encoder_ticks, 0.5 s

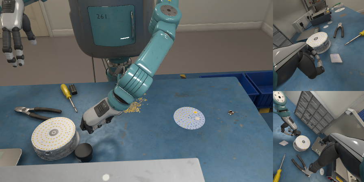R joints 86 47 -47 121 -120 105 -124, 523 -220 251, 0 0 -100, 100 0 0, 96, tips 15 -12 123, 21 106 124, 4 106 125. L joints 87 -4 -77 25 107 -61 -39, 631 -35 34, -26 -13 -96, -48 88 1, 2, tips 18 -34 106, 19 -58 108, 7 -44 68. Torso joints 205. Camera 1072 87 540, -77 1 -64, 3 100 -3
3023,2583,1518,3425,679,3244,639,96,15,-12,123,21,106,124,4,106,125,3040,2008,1170,2333,3265,1351,1602,2,18,-34,106,19,-58,108,7,-44,68,205

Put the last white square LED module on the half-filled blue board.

3023,2583,1518,3425,679,3244,639,96,15,-12,123,21,106,124,4,106,125,3050,2297,1100,2755,3203,1466,1907,0,18,-37,105,19,-54,106,7,-44,68,205
